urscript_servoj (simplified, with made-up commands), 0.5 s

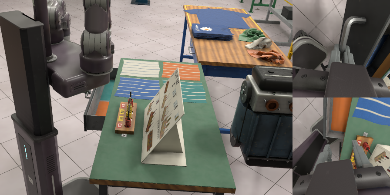R joints -49 20 40 95 1 24 -16, 297 81 1033, 0 0 -100, 90 -43 0, 52. L joints 49 89 27 68 91 35 -97, 350 326 739, 40 -41 -82, 57 -58 58, 12. Torso joints 869. Base. Camera -600 -1136 1732, 61 61 -51, 73 -68 6
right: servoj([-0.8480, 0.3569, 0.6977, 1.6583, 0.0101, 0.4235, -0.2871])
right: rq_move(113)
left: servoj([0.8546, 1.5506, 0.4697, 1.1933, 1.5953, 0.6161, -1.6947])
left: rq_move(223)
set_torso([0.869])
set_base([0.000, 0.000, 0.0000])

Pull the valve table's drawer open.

right: servoj([-0.8479, 0.3564, 0.6990, 1.6595, 0.0087, 0.4209, -0.2859])
left: servoj([1.0529, 1.5702, 0.4208, 1.1962, 1.3756, 0.6022, -1.6626])
left: rq_move(255)
set_base([0.000, 0.000, -0.0001])
